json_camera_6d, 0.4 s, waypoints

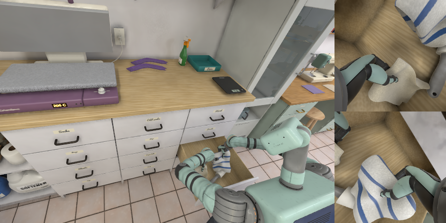R 431 353 1203, 8 94 32, -45 -25 86, 6, tips 14 21 106, 18 40 105, 4 40 105. L 261 442 1148, 3 98 22, 31 20 -93, 0, tips 13 -30 106, 18 -43 106, 3 -42 107. Base. Camera 1133, 13 -74 -66
{"right": {"position": [0.431, 0.353, 1.203], "rotation": [-0.888, 0.211, -0.408, -0.453, -0.253, 0.855], "gripper": 0.006, "thumb": [0.014, 0.021, 0.106], "index": [0.018, 0.040, 0.105], "middle": [0.004, 0.040, 0.105]}, "left": {"position": [0.261, 0.442, 1.148], "rotation": [0.952, -0.097, 0.292, 0.306, 0.195, -0.932], "gripper": 0.000, "thumb": [0.013, -0.030, 0.106], "index": [0.018, -0.043, 0.106], "middle": [0.003, -0.042, 0.107]}, "base": [0.000, 0.000, 0.000]}

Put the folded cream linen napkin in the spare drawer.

{"right": {"position": [0.407, 0.332, 1.248], "rotation": [-0.888, 0.213, -0.408, -0.459, -0.455, 0.763], "gripper": 0.000, "thumb": [0.018, 0.067, 0.083], "index": [0.014, 0.016, 0.090], "middle": [0.005, 0.027, 0.097]}, "left": {"position": [0.247, 0.413, 1.186], "rotation": [0.963, -0.081, 0.256, 0.268, 0.314, -0.911], "gripper": 0.000, "thumb": [0.018, -0.070, 0.082], "index": [0.015, -0.018, 0.092], "middle": [0.005, -0.025, 0.097]}, "base": [0.000, 0.000, 0.000]}
